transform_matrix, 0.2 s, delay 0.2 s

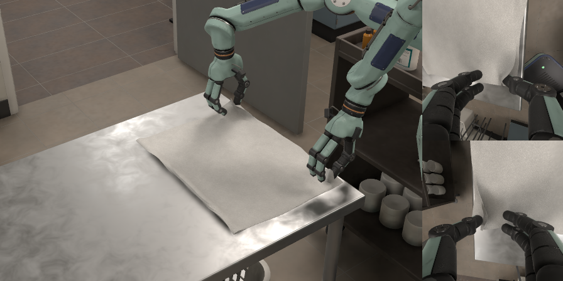R 742 -381 35, -7 -7 -100, 71 70 -10, 40, tips 0 -32 176, 15 30 178, -15 31 178. L 429 -66 42, 28 27 -92, -65 -65 -39, 40, tips 0 32 177, 15 -31 178, -15 -31 178. Camera 483 1478 1191, 14 -81 -57, -99 -17 0
right matrix: -0.702 0.709 -0.071 0.742 0.712 0.698 -0.068 -0.381 0.001 -0.099 -0.995 0.035; gripper: 0.040; thumb: 0.000 -0.032 0.176; index: 0.015 0.030 0.178; middle: -0.015 0.031 0.178
left matrix: 0.703 -0.654 0.278 0.429 -0.711 -0.649 0.272 -0.066 0.002 -0.389 -0.921 0.042; gripper: 0.040; thumb: 0.000 0.032 0.177; index: 0.015 -0.031 0.178; middle: -0.015 -0.031 0.178

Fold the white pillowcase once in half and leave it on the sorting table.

right matrix: -0.702 0.709 -0.071 0.741 0.712 0.698 -0.068 -0.383 0.001 -0.098 -0.995 0.027; middle: -0.015 0.030 0.178
left matrix: 0.703 -0.654 0.278 0.422 -0.711 -0.649 0.272 -0.073 0.002 -0.389 -0.921 0.043; gripper: 0.041; thumb: 0.000 0.032 0.176; index: 0.015 -0.032 0.178
